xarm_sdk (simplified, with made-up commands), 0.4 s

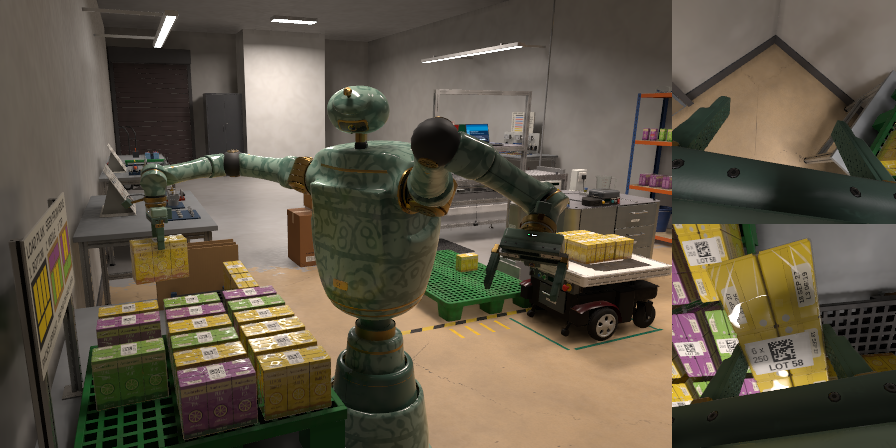R 434 -551 428, 1 0 -100, -24 -97 0, 75. L 221 558 515, 74 16 -66, 21 -98 0, 110. Base. Camera 1090 968 838, -67 -71 -22, -73 69 0
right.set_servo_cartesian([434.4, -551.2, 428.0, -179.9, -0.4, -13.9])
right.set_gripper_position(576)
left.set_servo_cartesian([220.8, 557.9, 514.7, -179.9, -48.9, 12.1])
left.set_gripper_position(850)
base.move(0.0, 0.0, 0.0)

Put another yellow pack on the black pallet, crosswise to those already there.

right.set_servo_cartesian([433.6, -550.2, 433.2, -179.9, -0.3, -13.4])
right.set_gripper_position(484)
left.set_servo_cartesian([219.8, 558.6, 514.6, -180.0, -48.9, 12.2])
base.move(-30.9, -78.7, -4.0)
